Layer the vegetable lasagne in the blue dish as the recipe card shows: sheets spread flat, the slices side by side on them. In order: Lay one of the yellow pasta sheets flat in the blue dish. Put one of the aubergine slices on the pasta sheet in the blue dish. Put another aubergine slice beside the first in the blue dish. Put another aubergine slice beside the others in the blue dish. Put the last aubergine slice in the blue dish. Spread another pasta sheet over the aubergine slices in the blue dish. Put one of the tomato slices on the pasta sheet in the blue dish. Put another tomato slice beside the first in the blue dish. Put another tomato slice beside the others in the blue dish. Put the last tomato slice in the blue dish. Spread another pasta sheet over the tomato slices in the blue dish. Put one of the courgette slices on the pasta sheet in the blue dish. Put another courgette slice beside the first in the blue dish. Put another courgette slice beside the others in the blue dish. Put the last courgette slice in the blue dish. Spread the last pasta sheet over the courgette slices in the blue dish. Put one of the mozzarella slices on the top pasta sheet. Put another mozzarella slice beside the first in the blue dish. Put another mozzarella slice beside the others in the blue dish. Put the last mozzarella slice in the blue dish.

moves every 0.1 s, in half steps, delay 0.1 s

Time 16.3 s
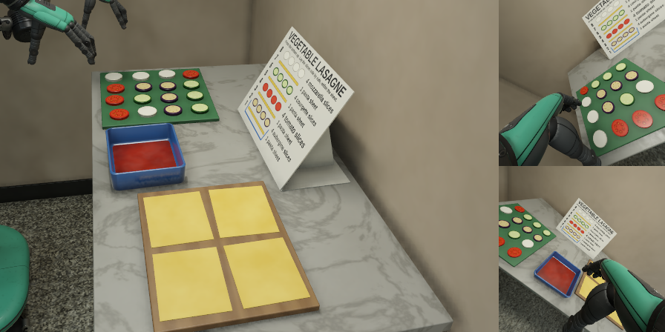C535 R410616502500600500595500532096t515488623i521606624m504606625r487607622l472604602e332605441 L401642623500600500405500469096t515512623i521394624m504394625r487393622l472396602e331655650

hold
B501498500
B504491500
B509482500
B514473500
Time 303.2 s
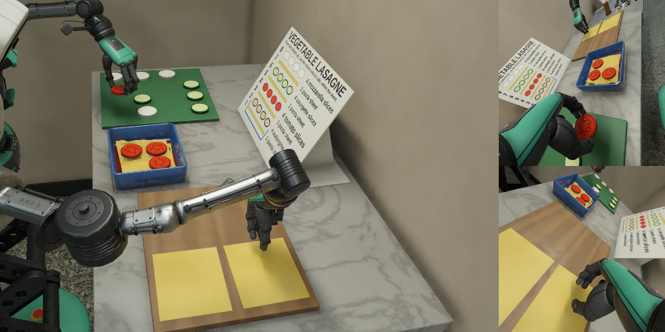C535 R520678436505598483474518595027t515526624i524568626m506568626r490541565l479539559e450640396 L422667571500600500416500554045t515483624i523423625m506422625r490459561l478460555e322635599

L528500414500502500500
L533500413500502500500
L530500410
L526500408499502498500e581512511
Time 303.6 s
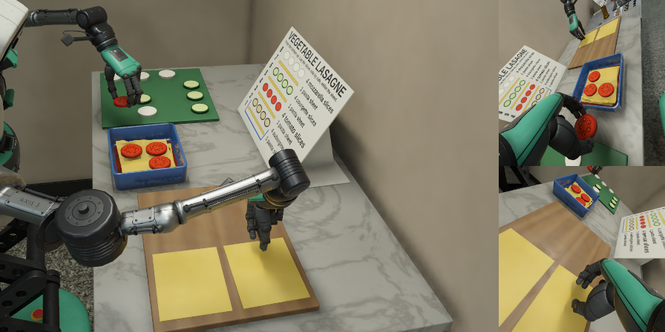C535 R520678436505598483474518595027t515526624i524568626m506568626r490541565l479539559e450640396 L429667551500600500417500555045t515483624i523423625m506423625r490459561l478460555e339640603

L525500410
L527502410
L529504408500502500500
L529502408
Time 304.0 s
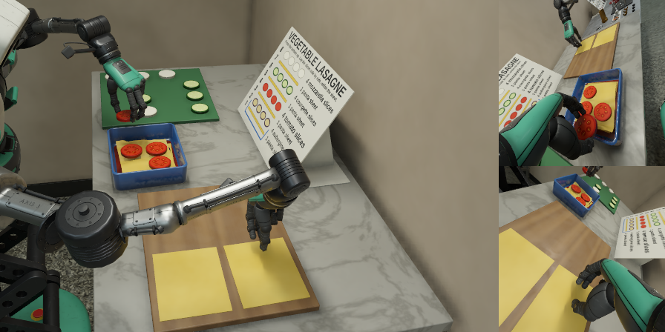C535 R520678436505598483474518595027t515526624i524568626m506568626r490541565l479539559e450640396 L434668535500600500417500556045t515483624i523423625m506423625r490459561l478460555e353641604

L532502409499502498500
L530504410499502498500
L527524421
L521550439
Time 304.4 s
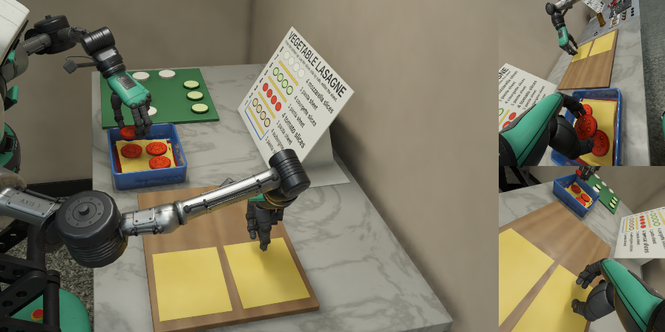C535 R520678436505598483474518595027t515526624i524568626m506568626r490541565l479539559e450640396 L440669517500600500418500557045t515483624i523423625m506423625r490459561l478460555e374643599

L512564463
L505564482
L499552496
L496536501
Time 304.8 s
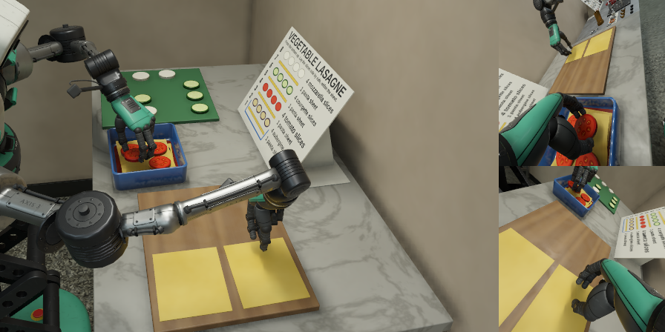C535 R520678436505598483474518595027t515526624i524568626m506568626r490541565l479539559e450640396 L443680508500600500418500557045t515483624i523423625m506423625r490459561l478460555e383648595

L497518503
hold
hold
hold
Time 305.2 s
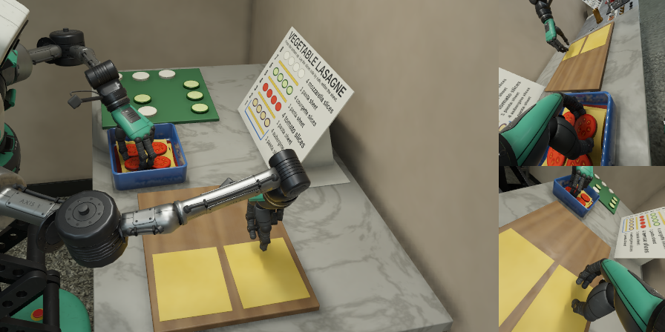C535 R520678436505598483474518595027t515526624i524568626m506568626r490541565l479539559e450640396 L443685508500600499418501557045t515483624i523423625m506423625r490459561l478460555e381650596

L500500500
L500502500
L500506503
L500506503
L498506501
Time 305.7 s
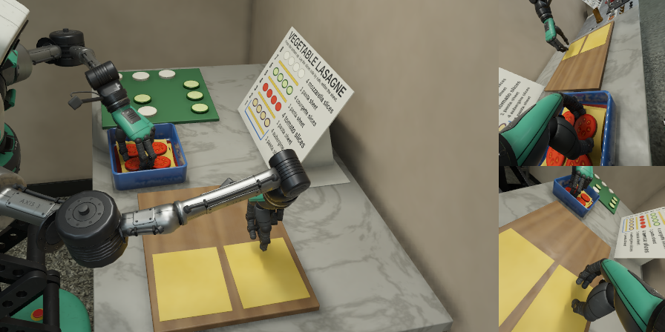C535 R520678436505598483474518595027t515526624i524568626m506568626r490541565l479539559e450640396 L443686508500600499418501557045t515483624i523423625m506423625r490459561l478460555e381650596

L500506500
L500506500e497494500
L500504500
L500498500e500502500
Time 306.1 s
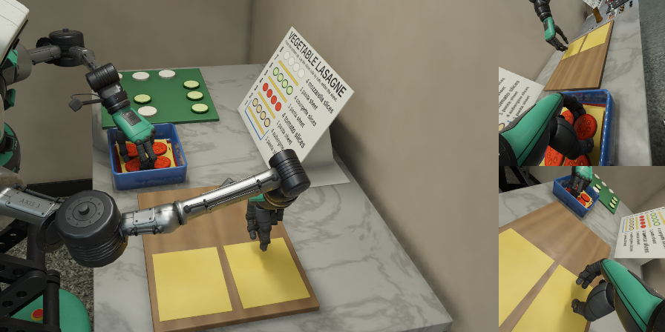C535 R520678436505598483474518595027t515526624i524568626m506568626r490541565l479539559e450640396 L443687508501600499418501557045t515483624i523423625m506423625r490459561l478460555e381651596

hold
hold
hold
hold
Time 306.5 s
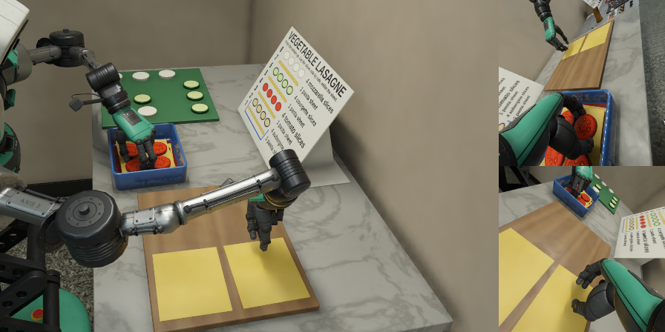C535 R520678436505598483474518595027t515526624i524568626m506568626r490541565l479539559e450640396 L443687508500600499418501557045t515483624i523423625m506423625r490459561l478460555e381651596

hold
L500500500i500502500r500499499
Lt500499500i500500501m500499500r500500501l500501501
L500498500t500504501i500495501m500496501r500501503l500500502
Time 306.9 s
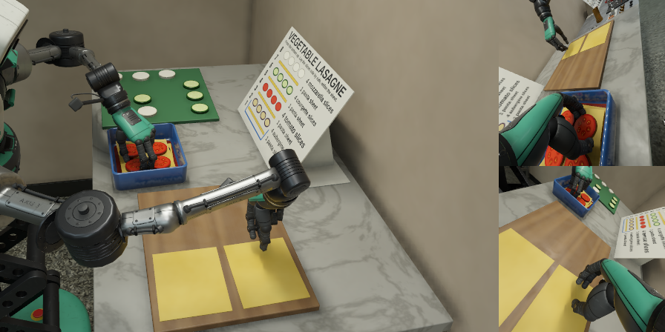C535 R520678436505598483474518595027t515526624i524568626m506568626r490541565l479539559e450640396 L443687508500600499418501557045t515483624i523423625m506422625r490459560l478460555e381651596

Lt500508500i500493500m500494500r500501505l500500502
Lt500507500m500495500r500501505l500500502
Lr500500502l500500502
Lr500500501
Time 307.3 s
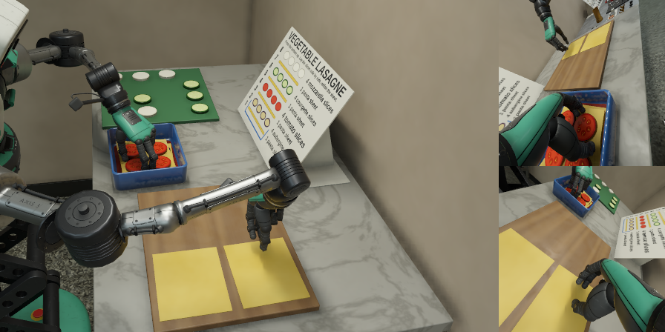C535 R520678436505598483474518595027t515526624i524568626m506568626r490541565l479539559e450640396 L443686508501600499418501557058t515490624i523416625m506417625r490460566l478460557e381651596

hold
Ll501501501
hold
L500498500
L500496500
L500494500
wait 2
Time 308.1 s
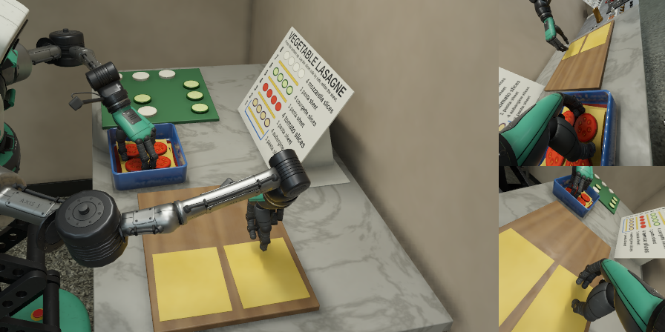C535 R520678436505598483474518595027t515526624i524568626m506568626r490541565l479539559e450640396 L443686508501600499418501557059t515491624i523416625m506416625r490460566l479461559e381651596

L500498500
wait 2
L497492500t500502500i500498500m500498500
L497482500
R499502498 L498464501
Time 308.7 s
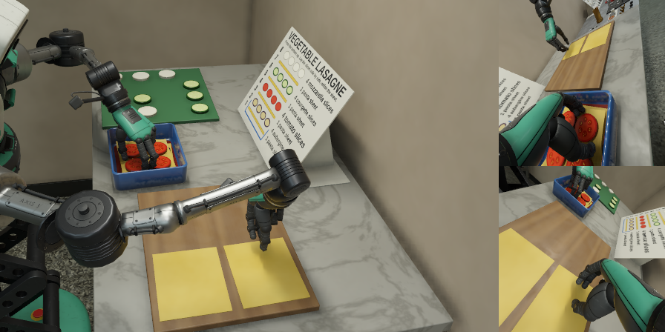C535 R520678436505598483474518595027t515526624i524568626m506568626r490541565l479539559e450640396 L443685508500600499418501557060t515491624i523416625m506416625r490460566l479461559e381650596

R499504498 L498448501
R500506500 L497430508
R500504500 L494422521
R498504501 L494434545
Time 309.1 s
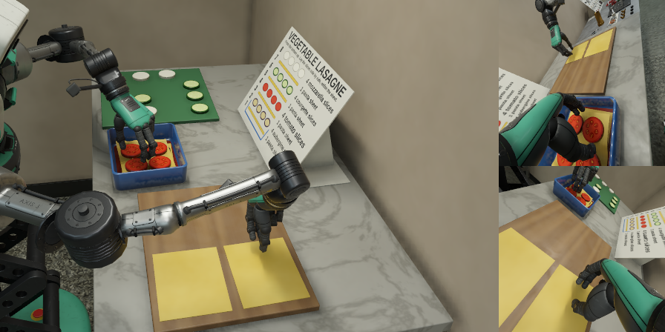C535 R520679436505598483474518595027t515526624i524568626m506568626r490541565l479539559e450640396 L443676509501600499418501557063t515492624i523414625m506414625r490460566l479461559e382647596

R498504501 L492460570
R500504500 L488482587
R500504500 L486492597500502500500
R500506500 L488496598
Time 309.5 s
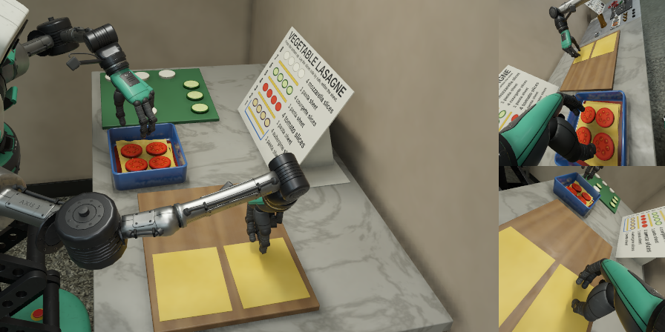C535 R520680436505598483474518595027t515526624i524568626m506568626r490541565l479539559e450641396 L441666521501600499418501557063t515492624i523414625m506414625r490460566l479461559e372644600

R499506498 L491496599
R499506498 L489496597501500502500
R499504498 L488498598
R500504500 L486496597
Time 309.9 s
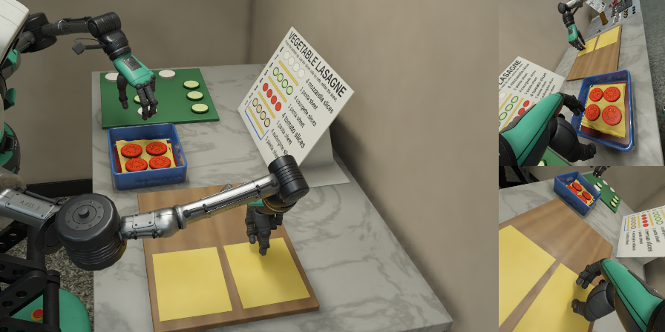C535 R520681436505598483474518595027t515526624i524568626m506568626r490541565l479539559e450641396 L439665541501600499418501558063t515492624i523414625m506414625r490460566l479461559e355643604

R500504500 L489496597
R500504500 L492494597
R500506500 L492500600
R499506498 L490500601
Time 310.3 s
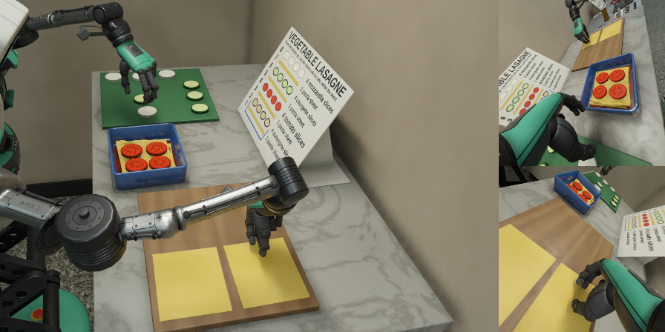C535 R520682436505598483474518595027t515526624i524568626m506568626r490541565l479539559e450642396 L437665561501600499418501558063t515492624i523414625m506414625r490460566l479461559e343641604

R499506498 L488500601
R499504498 L489498600
R500504500 L489498597
R500504500 L490498589
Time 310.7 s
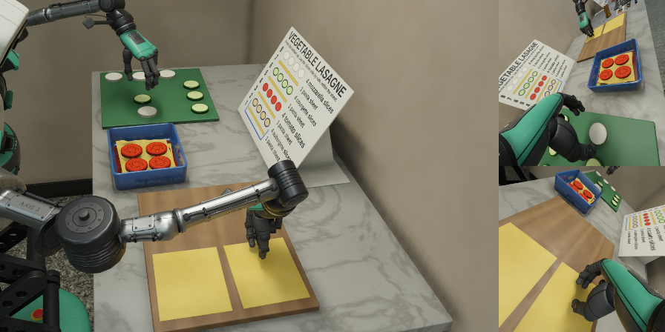C535 R519684436505598483474518595027t515526624i524568626m506568626r490541565l479539559e450642395 L434664584501600499418501558063t515492624i523414625m506414625r490460566l479461559e336639603

R503502500 L488500574
R500502500 L488500556
L490500540
L494500524
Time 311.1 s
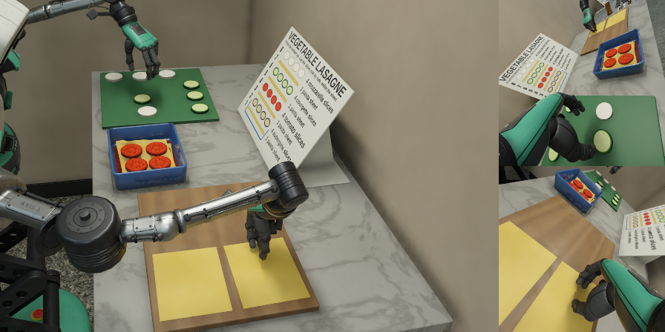C535 R520685436505598483474518595027t515526624i524568626m506568626r490541565l479539559e450643395 L432665598501600499418501558063t515492624i523414625m506414625r490460566l479461559e335639603

hold
L498500501
hold
L500498500502500499500
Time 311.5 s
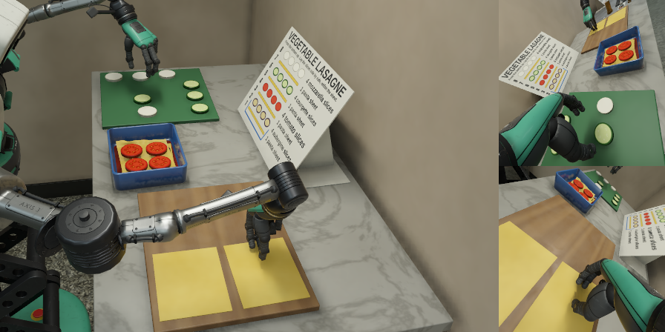C535 R520685436505598483474518595027t515526624i524568626m506568626r490541565l479539559e450643395 L432665600501600500418501558063t515492624i523414625m506414625r490460566l479461559e335639603

L500498500
hold
hold
R500502500
R500504500
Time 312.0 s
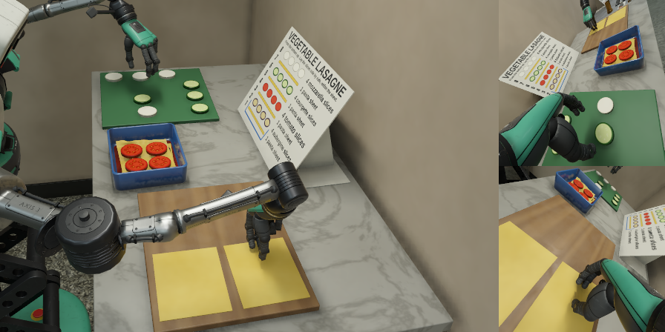C535 R520685436505598483474518595027t515526624i524568626m506568626r490541565l479539559e450643395 L432665600501600500418501558063t515492624i523414625m506414625r490460566l479461559e334639602

R500506500
R498506501
R498506501
R498504501
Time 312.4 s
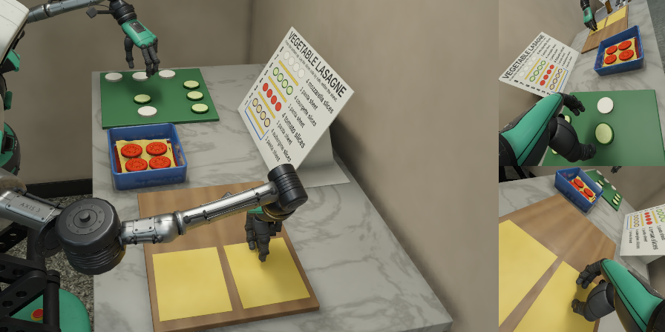C535 R520686436505598483474518595027t515526624i524568626m506568626r490541565l479539559e450643395 L432665600501600500418501558063t515492624i523414625m506414625r490460566l479461559e334639602

R499506498
R499508498
R500500500i500501500
Rm500501500
hold
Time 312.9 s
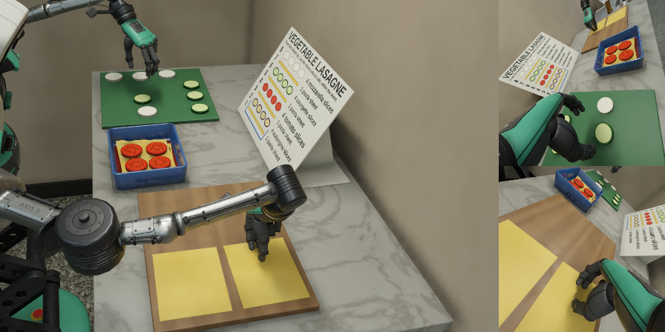C535 R519686437505598483474518595027t515526624i524567625m506567626r490541565l479539559e450643395 L431665600501600500418501558063t515492624i523414625m506414625r490460566l479461559e334639603

hold
R499500498i500501500
hold
Ri500501500
R498500501i500501500
R498500507
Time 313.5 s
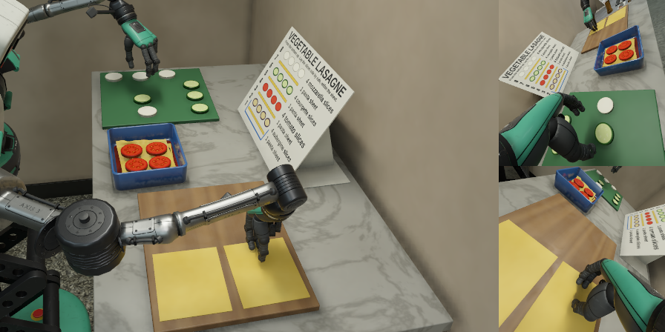C535 R519686436505598483474518595027t515526624i524568625m506568625r490541565l479539559e450643395 L432665600501600500418501558063t515492624i523414625m506414625r490460566l479461559e334639602

R496502517
R494502527497500500500
R489500536i500502501
R488500545496500498500
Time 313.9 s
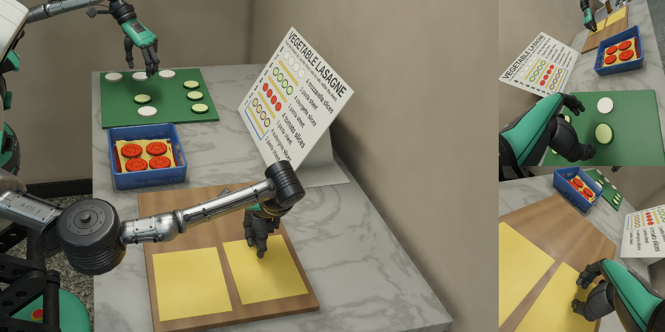C535 R518686441505598482474519595027t515526624i523567625m506567625r490541565l479539559e450644396 L432664600501600500418501558063t515492624i523414625m506414625r490460566l479461559e334639602

R487502549i501503501
R487502549497500500500
R487502549497500500500i501504501
R487502549496500498500i501505501
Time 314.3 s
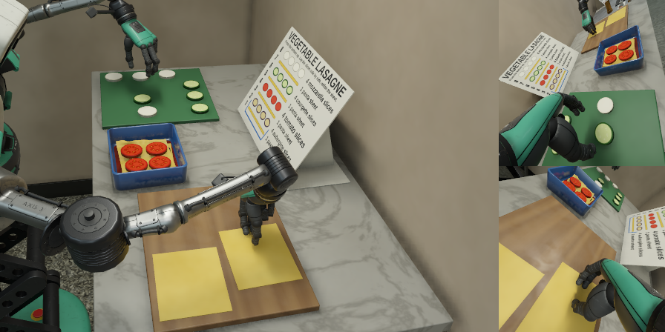C535 R516686449506598480474521594026t515526624i524566625m506568625r490541565l479539559e451644398 L432664600501600500418501558063t515492624i523414625m506414625r490460566l479461559e334639602

R487502549
R488502547497500500500
R488502547497500500500i500506501
R487502549496500498500
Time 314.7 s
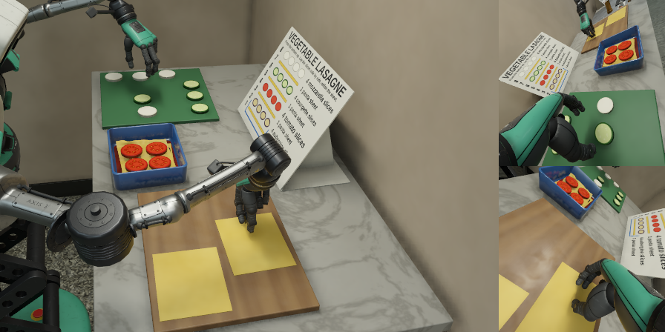C535 R513686460506597477474523594026t515525624i524566625m506568625r490541565l479539559e453644402 L432664600501600500418501558063t515492624i523414625m506414625r490460566l479461559e334639602

R487502549496500498500i500507501m501502500
R487502549
R487502549497500500500i501507501
R487502549496500498500
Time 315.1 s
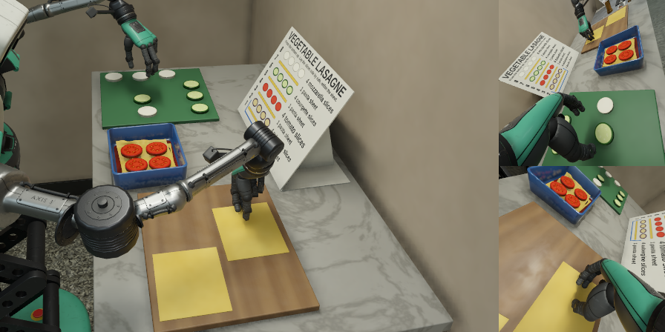C535 R511686468507597476475525593027t515525624i523567625m507569625r490541565l479539559e454644406 L432664600501600500418501558063t515492624i523414625m506414625r490460566l479461559e334639602

R488502550496500498500m499501500
R488502550i501507502
R487502549497500500500m499500501
R487502549496500498500
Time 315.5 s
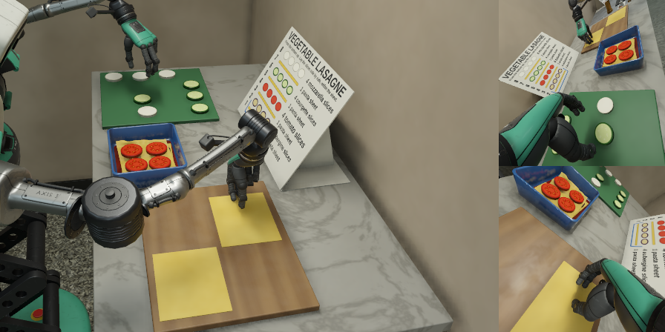C535 R508686478507596473475528593028t515525624i523567625m506569625r490541565l479539559e455644412 L432664600501600500418501558063t515492624i523414625m506414625r490460566l479461559e334639602

R487502549496500498500m500499500
R487502549497500500500
R489502542497500500500
R492502533
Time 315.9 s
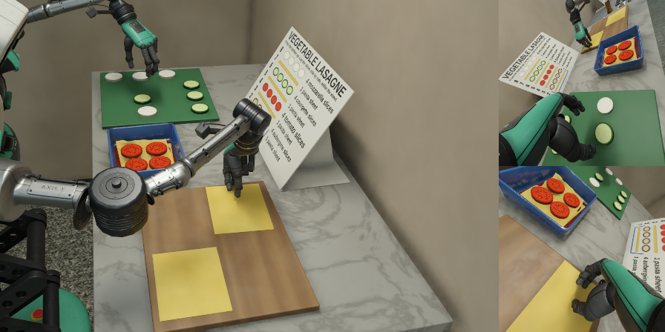C535 R505685488508595471475530592027t515526624i524568626m506568625r490541565l479539559e456644420 L432665600501600500418501558063t515492624i523414625m506414625r490460566l479461559e334639602

R496502522499500498500
R496502514i502507500
hold
R500502503
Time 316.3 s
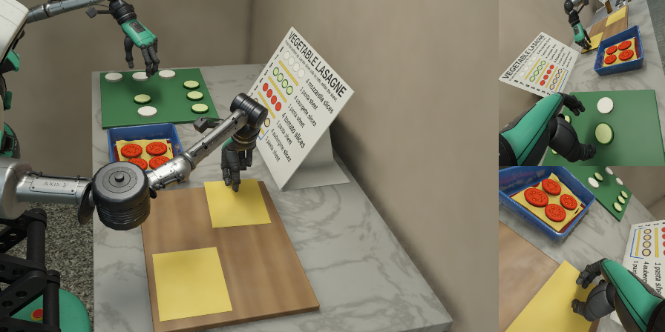C535 R505685491508595470475531592028t515526624i524569625m506568625r490541565l479539559e456644422 L432665600501600500418501558063t515492624i523414625m506414625r490460566l479461559e334639602

Ri501506501
hold
Ri500505501
R500502500
R498502504
R497500505i500504501
R497498505
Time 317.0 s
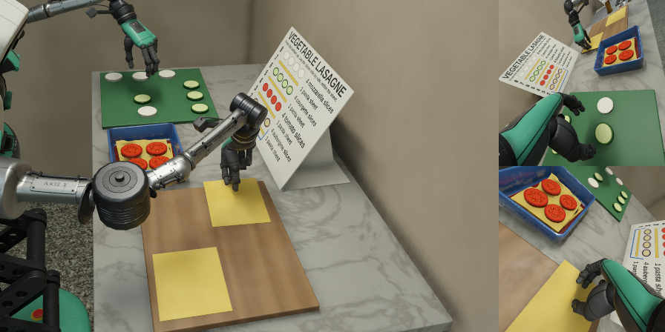C535 R505685491509595470475531592028t515525624i524570625m506568625r490541565l479539559e456644422 L432664600501600500418501558063t515492624i523414625m506414625r490460566l479461559e334639602

R498496504i500503501
hold
Ri500501501
hold
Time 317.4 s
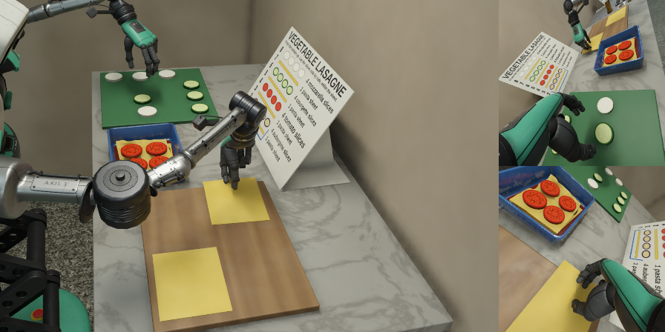C535 R504685492508595470475531592029t515525624i524571626m506568625r490541565l479539559e456643423 L432665600501600500418501558063t515492624i523414625m506414625r490460566l479461559e334639603

Ri500499500
hold
R500498500497500500500i500498499
R501496502i500498499
R501494504496500498500i500498499
R501496504493502498500
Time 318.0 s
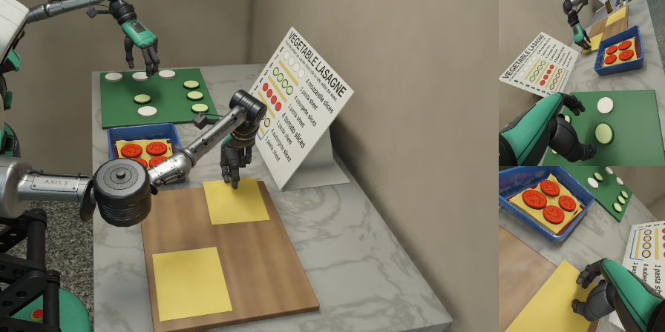C535 R504684493508595469475532591028t515525624i524569625m506568625r490541565l479539559e456643424 L432665600501600500418501558063t515492624i523414625m506414625r490460566l479461559e334639602

R501494507492502497500
R499494508490502498500
R498492510490502498500
R498494510490502498500
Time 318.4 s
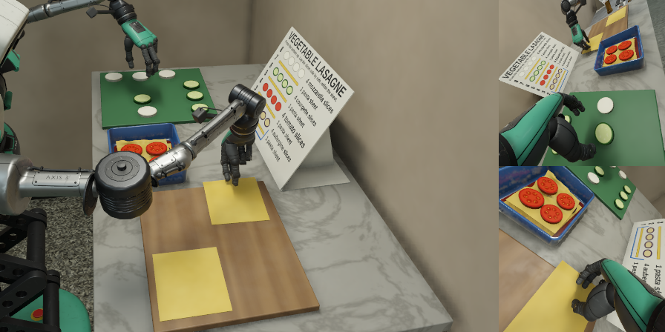C535 R504683494509592463477538589028t515525624i524568625m506568625r490541565l479539559e456641427 L432665600501600500418501558063t515492624i523414625m506414625r490460566l479461559e334639602

R498494510490502498500
R498496510490502498500
R496498511489502496500
R498500513489502496500
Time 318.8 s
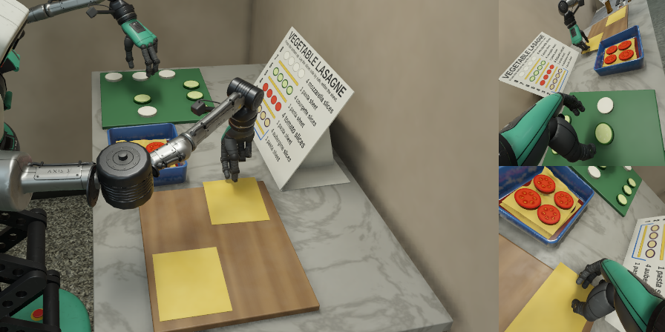C535 R504682496510590457479544587028t515525624i524568625m506568625r490541565l479539559e456640432 L432665600501600500418501558063t515492624i523414625m506414625r490460566l479461559e334639602

R496500514490502498500
R498500513490502498500
R498500513490502498500
R498500513490502498500
